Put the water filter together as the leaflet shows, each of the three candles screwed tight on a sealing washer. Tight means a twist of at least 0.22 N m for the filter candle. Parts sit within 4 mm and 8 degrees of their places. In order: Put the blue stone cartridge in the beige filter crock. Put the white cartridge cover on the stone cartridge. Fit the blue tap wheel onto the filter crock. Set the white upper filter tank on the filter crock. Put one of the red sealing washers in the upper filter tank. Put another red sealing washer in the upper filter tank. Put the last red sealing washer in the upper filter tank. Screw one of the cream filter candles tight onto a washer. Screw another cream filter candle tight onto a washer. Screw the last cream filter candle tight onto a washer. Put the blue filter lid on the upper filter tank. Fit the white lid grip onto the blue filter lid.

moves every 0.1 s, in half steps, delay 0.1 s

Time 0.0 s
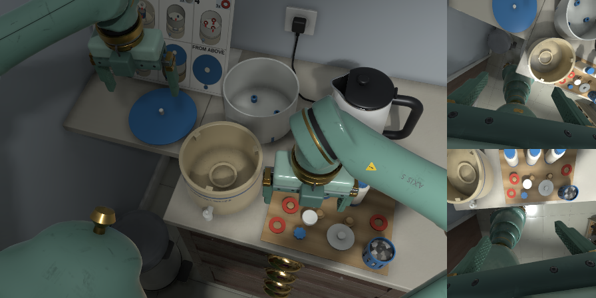C559 R524658315499600500599501486110e583625280 L456639365499600501599502487110e393601333

hold
R508506498500504500500 L495500503
R521518497500512500493 L487500509
R538532495500522500500 L475502517
R552544492500530500496 L465502524
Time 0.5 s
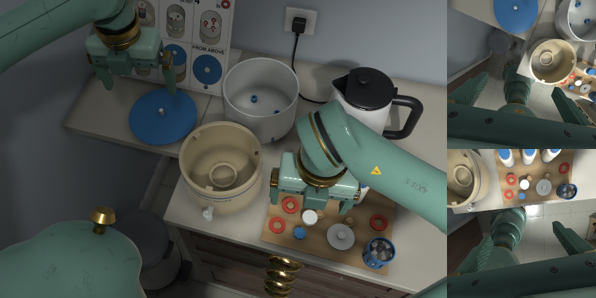C559 R527661315499600500598501480103e584626278 L454640367499600501599501487110e392601333

R562552490500534500500 L460502528
R565554488500534500495 L459502529
R566552490502534499500 L457504530
R566550494501536497495 L457504530
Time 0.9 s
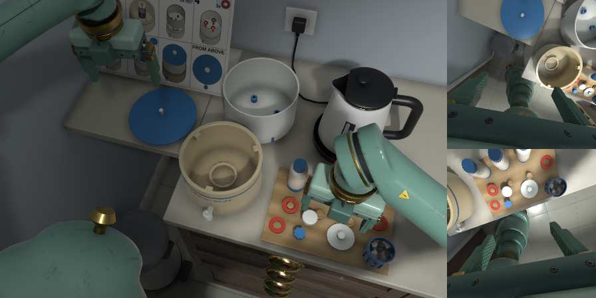C559 R541672313499600501590501457094e589634265 L445640373499600501599501487110e387603334

R566550494499536498500 L457504530
R568552493500534500496 L456504528
R567554492500534500500 L456504528
R565552492502534499497 L459504529
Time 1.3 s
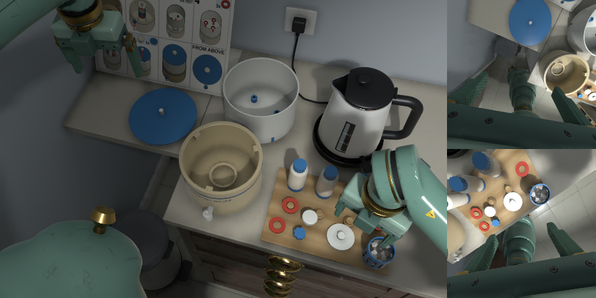C559 R555684312499600500575501434085e591639252 L436641380499600501599501487110e383606334

R561548492501532497500 L463504529
R555542493499530498500 L468504525
R544534494500524500500 L474502519
R531526496502518499500 L480502514
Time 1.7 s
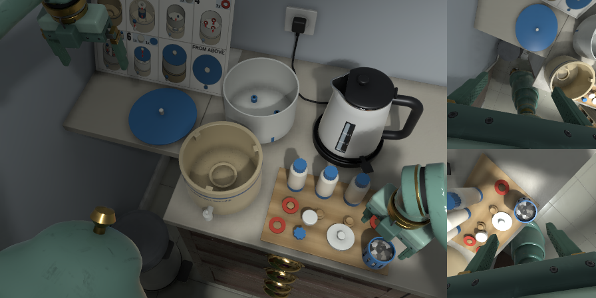C559 R568694310500600500558500419082e591641243 L428642386499600501599501487110e381608335

R519514497502510499500 L488500508
R506506499500502500503 L495500503
R502500499500500500500
R499498498500500500495
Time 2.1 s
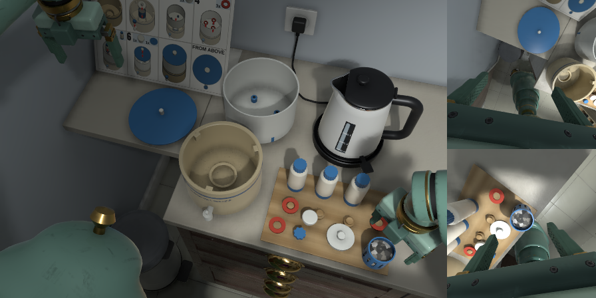C559 R571697310499600501553501415085e591641240 L426643387499600501599501487110e381609335

R499498498
hold
hold
R498512501
R498524501
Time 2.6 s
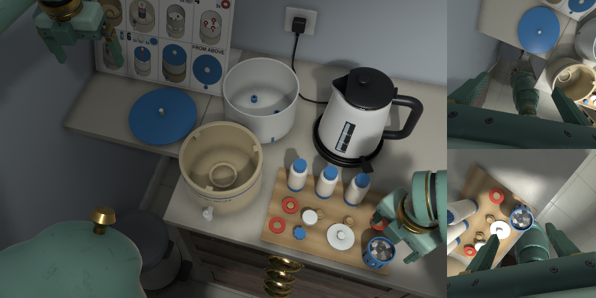C559 R571697310499600501553501415080e591641240 L426643387499600501599502487110e381609335

R497538499
R499550498
R499556498
R499554498
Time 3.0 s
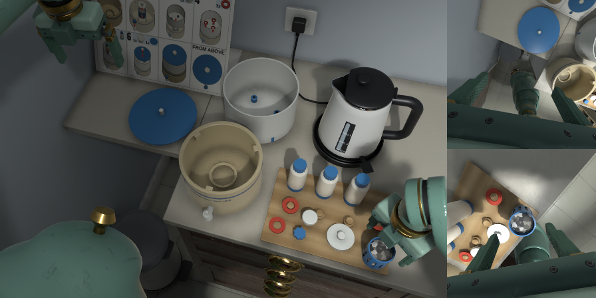C559 R571705310499600500553501415080e591642241 L426643387499600501599501487110e381609335

R499548498502500499500
R499540498
R499530498
R500520500
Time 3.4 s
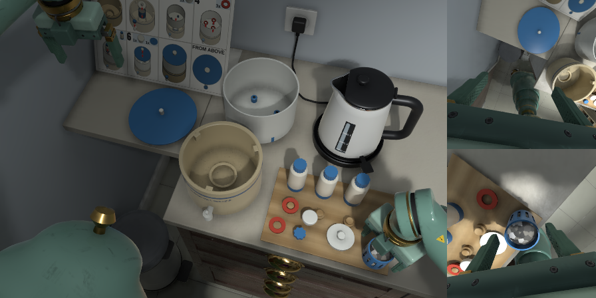C559 R571716310500600501553501415080e591643242 L426643387499600501599501487110e381609335

R500510500
hold
hold
hold
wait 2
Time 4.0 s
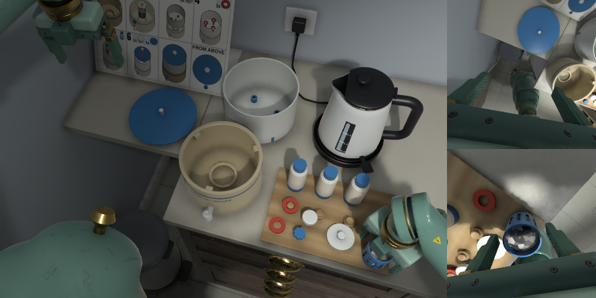C559 R571718310500600501553501415080e591643243 L426643387499600501599501487110e381609335

R499498498
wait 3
R500498500500500500460
R500498500500500500460
R500500500500500500460
R500500500500500500490
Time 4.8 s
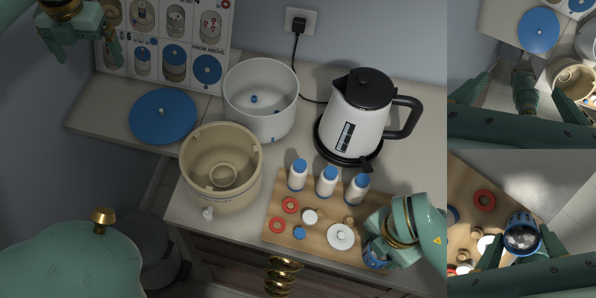C559 R571718310500600501553501415055e591643243 L426643387499600501599502487110e381609335

R499500498500500500490
R499500498499500498490
hold
R499500498500500500500
hold
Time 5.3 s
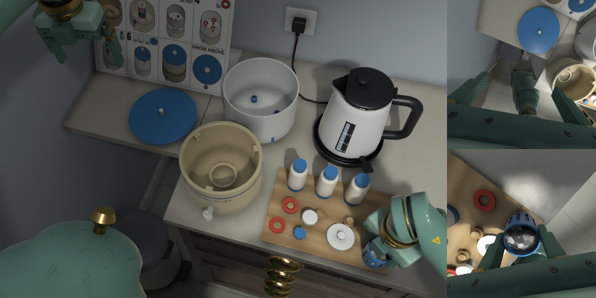C559 R571718310501600501553500415055e591643243 L426643387499600501599501487110e381609335

hold
R500500500
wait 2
R500480500
R500456500
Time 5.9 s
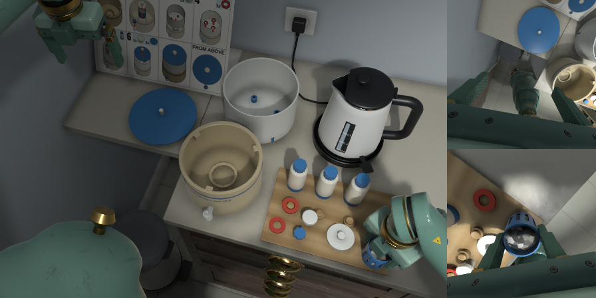C559 R571718310500600501553501415055e591643243 L426643387499600501599501487110e381609335

R495432503
R486418507
R466424521
R448438534
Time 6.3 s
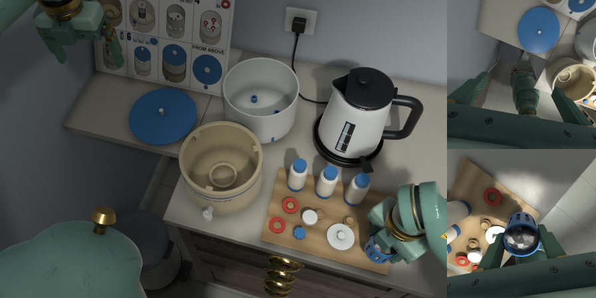C559 R570705310500600501553501415055e591642242 L426643387499600501599502487110e381609335

R436450542
R431458545e496490578
R428462544
R428460544
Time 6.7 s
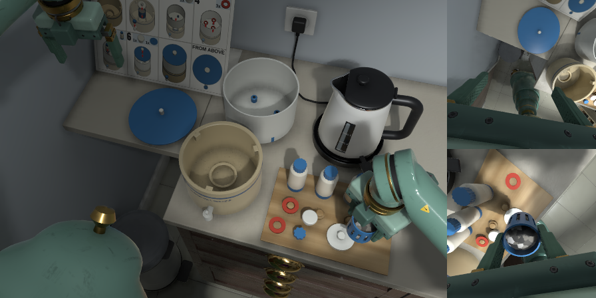C559 R557694319500600501553500415055e591641256 L426643388498600501599502487110e381609335

R427462542
R425462543
R425460543
R425460543
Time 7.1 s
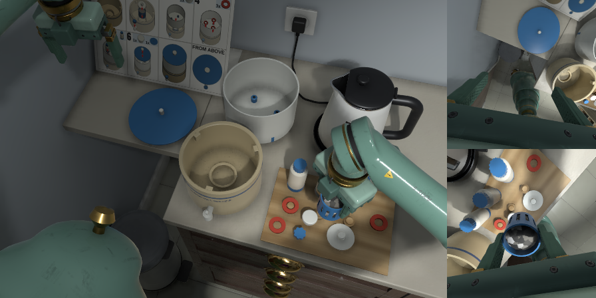C559 R541686329500600500553500415055e587638274 L426643388499600501599502487110e381608335

R425466543
R425474546
R425484546
R424492544
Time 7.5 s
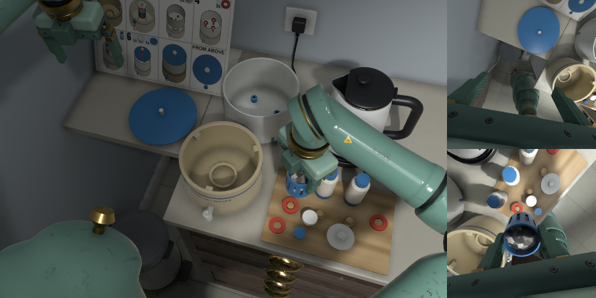C559 R525679339500600500553500415055e578635291 L426643387499600501599502487110e381608335

R421498543
R418500547
R418498547
R420498546
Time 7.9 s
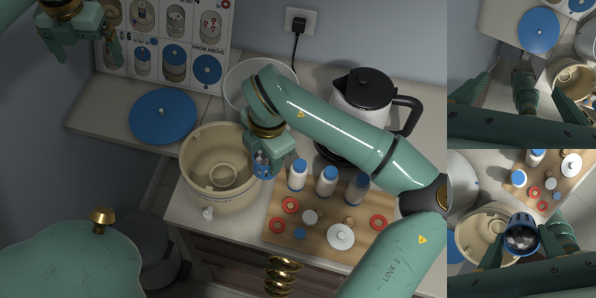C559 R508678349500600500553500415055e565633306 L426643387499600501599502487110e381608335

R424500544
R427510542
R442536535
R459564525
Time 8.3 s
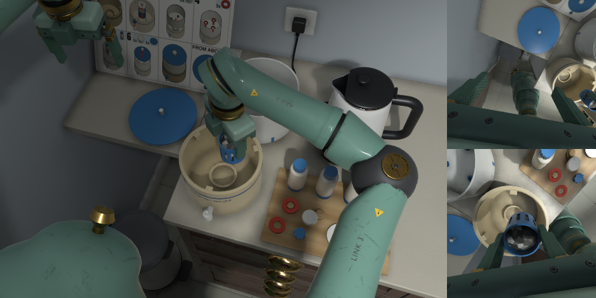C559 R492679358501600500553500415055e549632317 L426643387499600501599502487110e381608335

R482582513
R497588504
R501584497
R500572496e503552496
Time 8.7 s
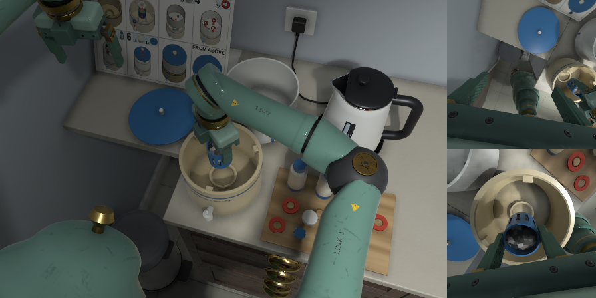C559 R486695362500600501553500415055e544642320 L426643388499600501599502487110e380608335

R501552497
R502534499
R502516499
hold
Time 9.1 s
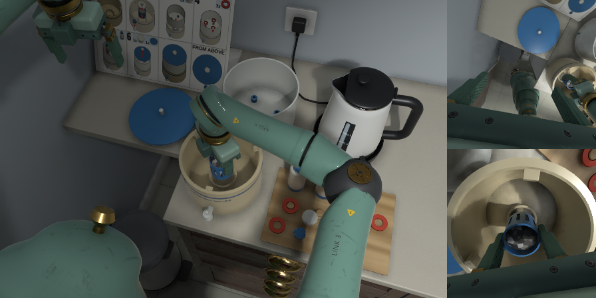C559 R486708362500600501553500415055e544650319 L426643388499600501599501487110e381609335

R501500497
hold
hold
hold
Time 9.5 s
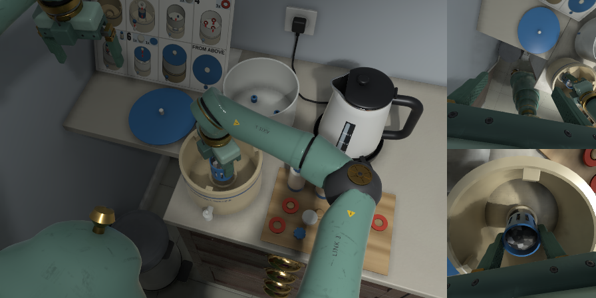C559 R486709362500600501553501415055e544651319 L426643388499600501599501487110e381609335

hold
R500502500
R500506500
R499508498
R499506498
R497506499 L499498498
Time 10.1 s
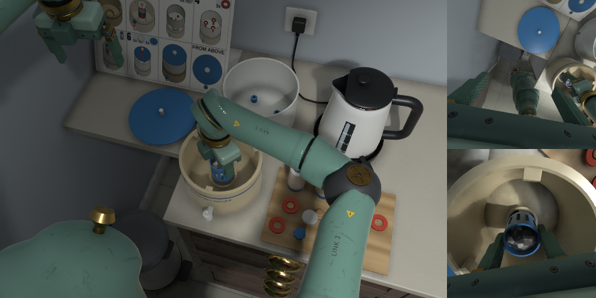C559 R486710362500600501553501415055e544651319 L426643388499600501599501487110e381609335

R497506499
R500506500
R500506500
R499506498
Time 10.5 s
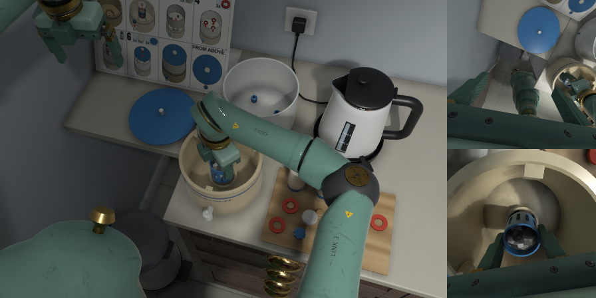C559 R486712362500600501553501415055e544652319 L426643388499600501599501487110e381609335

R499506498
R499506498
R500506500
R500508500
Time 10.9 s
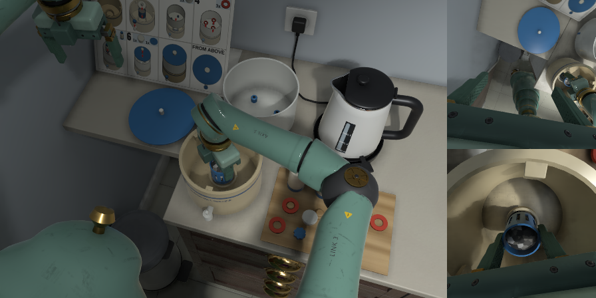C559 R486714362500600501553501415055e544653319 L426643388499600501599501487110e380609335

R500508500
R500498500
hold
hold
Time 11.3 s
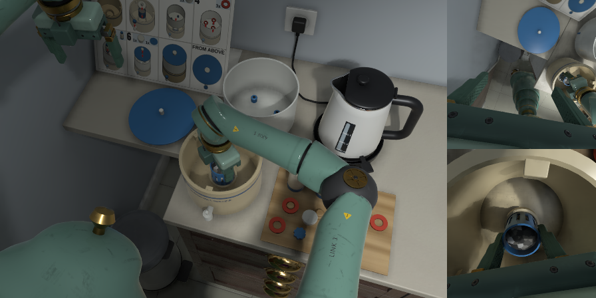C559 R486715362500600500553500415055e543654319 L426643388499600501599501487110e381609335

hold
hold
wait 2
R499500498
R501502497
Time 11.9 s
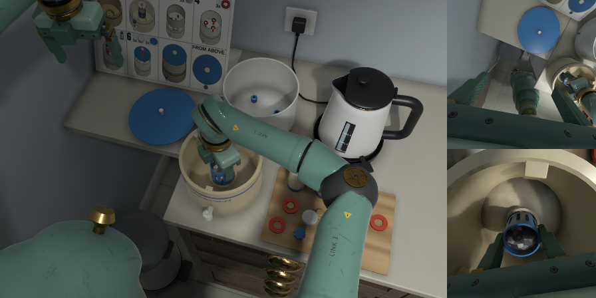C559 R486714362500600500553500415055e544654319 L426643387499600501599501487110e380609335

hold
R500502500
R500502500
R499502498
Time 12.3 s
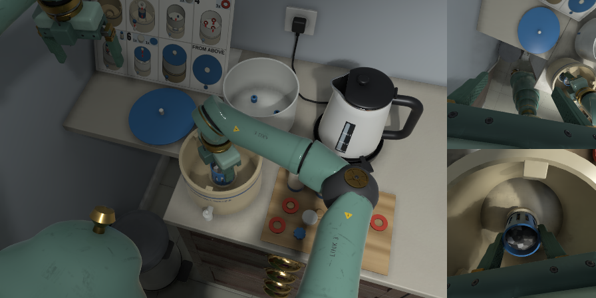C559 R486715362500600501553501415055e544654319 L426643388499600501599501487110e381609335

R499502498
R499502498
R499502498
R499504498
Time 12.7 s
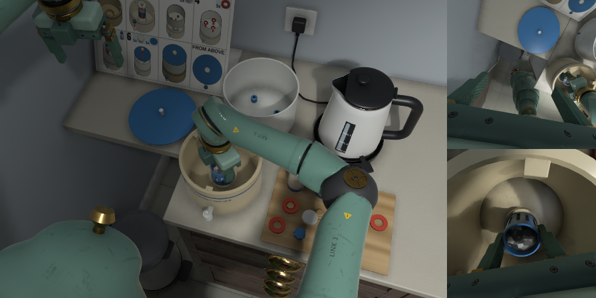C559 R486716362500600501553501415055e544655319 L426643388499600501599501487110e381609335

hold
R499502498
R499502498
R499504498
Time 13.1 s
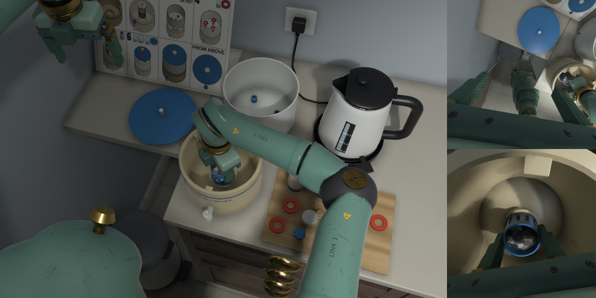C559 R486717362500600501553501415055e544655319 L426643388499600501599501487110e381609335

R500504500
R500504500
hold
hold
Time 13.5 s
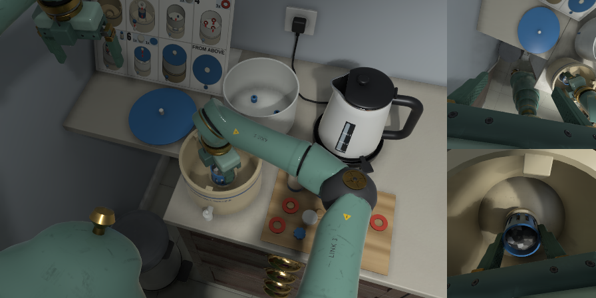C559 R486717362500600501553501415055e543655319 L426643387499600501599502487110e381609335

R500498500
hold
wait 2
R500500500500500500516
hold
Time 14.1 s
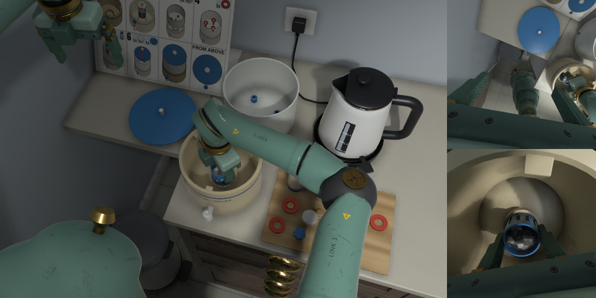C559 R486717362500600501553501415055e543655319 L426643387499600501599501487110e380609335

R499500498
hold
hold
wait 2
R502482499
